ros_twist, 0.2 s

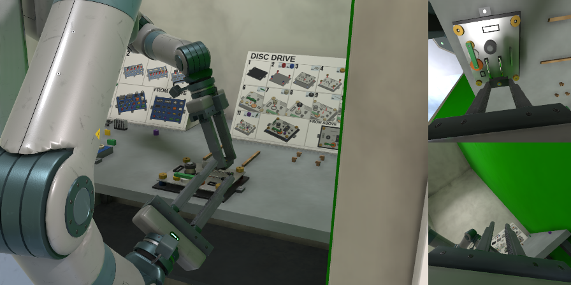R 220 -215 169, 81 36 46, 59 -43 -69, 30. L 401 72 75, 21 -28 -94, 80 60 0, 51. Base. Camera -197 -957 512, 46 83 -31, 88 -48 1

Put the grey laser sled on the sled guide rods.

right_twist: {linear: {x: 0.002, y: -0.001, z: -0.001}, angular: {x: 0.00, y: 0.00, z: 0.00}}
right_gripper: {position: 0.030}
left_twist: {linear: {x: -0.014, y: 0.003, z: -0.024}, angular: {x: 0.01, y: 0.03, z: -0.02}}
left_gripper: {position: 0.041}
cmd_vel: {linear: {x: 0.000, y: 0.000}, angular: {z: 0.00}}
